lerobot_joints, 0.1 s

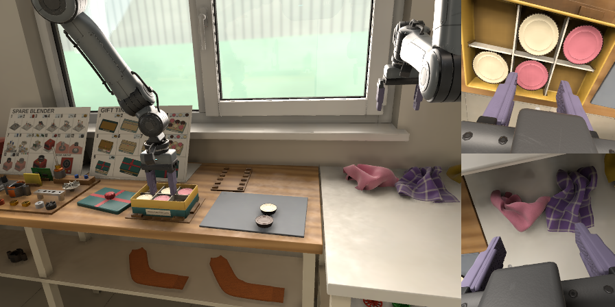R joints -17 1 0 123 8 -96 -8, 361 -262 274, 17 0 -98, 0 -100 0, 94. L joints -32 68 -40 102 -18 -29 84, 93 425 81, 0 0 -100, 3 -100 0, 54. Torso joints 759. Base. Camera -700 4 488, 91 24 -33, 23 -97 -6
{"right_j1.pos": -17.1, "right_j2.pos": 0.9, "right_j3.pos": 0.4, "right_j4.pos": 123.3, "right_j5.pos": 7.7, "right_j6.pos": -96.2, "right_j7.pos": -7.8, "right_grip.pos": 100, "left_j1.pos": -31.7, "left_j2.pos": 68.4, "left_j3.pos": -39.6, "left_j4.pos": 101.7, "left_j5.pos": -18.4, "left_j6.pos": -29.5, "left_j7.pos": 83.7, "left_grip.pos": 57, "t1.pos": 758.9, "forward.pos": 0.0, "left.pos": 0.0, "turn_left.pos": 0.0}

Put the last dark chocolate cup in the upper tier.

{"right_j1.pos": -17.1, "right_j2.pos": 0.9, "right_j3.pos": 0.5, "right_j4.pos": 123.4, "right_j5.pos": 7.7, "right_j6.pos": -96.3, "right_j7.pos": -7.9, "right_grip.pos": 100, "left_j1.pos": -32.4, "left_j2.pos": 64.5, "left_j3.pos": -39.4, "left_j4.pos": 106.0, "left_j5.pos": -18.1, "left_j6.pos": -36.7, "left_j7.pos": 88.8, "left_grip.pos": 64, "t1.pos": 758.8, "forward.pos": -0.1, "left.pos": 0.0, "turn_left.pos": 0.0}
